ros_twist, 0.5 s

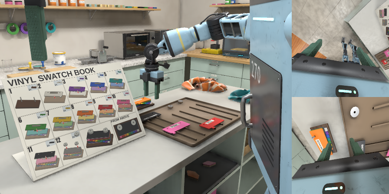R 422 -563 77, 0 0 -100, -83 56 0, 58. L 451 300 385, 0 0 -100, 0 -100 0, 110. Base. Camera 230 571 434, 18 -94 -30, -98 -19 0

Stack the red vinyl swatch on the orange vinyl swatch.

right_twist: {linear: {x: -0.217, y: 0.113, z: -0.011}, angular: {x: 0.00, y: 0.00, z: 0.00}}
right_gripper: {position: 0.058}
left_twist: {linear: {x: 0.000, y: 0.000, z: 0.000}, angular: {x: 0.00, y: 0.00, z: 0.00}}
left_gripper: {position: 0.110}
cmd_vel: {linear: {x: 0.000, y: 0.000}, angular: {z: 0.000}}
